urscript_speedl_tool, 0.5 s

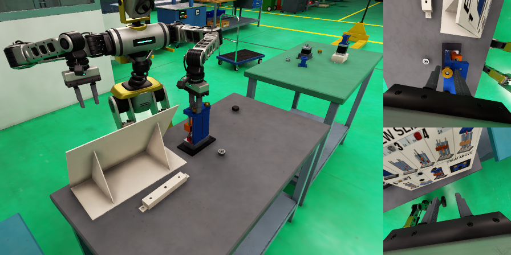R -367 410 792, 8 99 -11, -81 0 -59, 40. L 15 487 891, 1 100 1, -61 0 79, 33. Base. Camera 703, 0 55 84, 100 0 0

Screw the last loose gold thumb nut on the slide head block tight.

speedl(in_tool([0.000, 0.000, 0.000, 0.00, 0.00, 0.00]), a=5) # right
rq_move(163) # right
speedl(in_tool([0.000, 0.000, 0.000, 0.00, 0.00, 0.31]), a=5) # left
rq_move(228) # left
set_base([0.000, 0.000, 0.000])
